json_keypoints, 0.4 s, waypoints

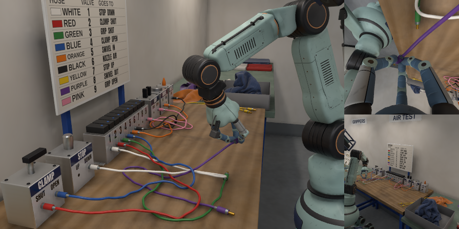R 249 135 116, -34 -43 -84, 79 -61 -1, 5, tips 0 -18 144, 5 5 145, -5 4 145. Base. Camera 181 1003 461, 28 -91 -30, -96 -29 -1
{"arm": {"points": [289.8, 186.8, 216.9, 239.4, 142.9, 116.5, 258.9, 127.9, 116.3], "thumb": [0.0, -18.2, 144.5], "index": [4.8, 4.5, 144.6], "middle": [-4.9, 3.8, 145.1]}, "base": [0.0, 0.0, 0.000]}

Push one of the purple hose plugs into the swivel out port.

{"arm": {"points": [298.8, 103.7, 223.6, 247.8, 55.9, 122.9, 292.7, 34.1, 122.9], "thumb": [0.0, 8.3, 128.6], "index": [-26.0, -14.7, 113.7], "middle": [26.9, -15.2, 113.2]}, "base": [0.0, 0.4, 0.000]}
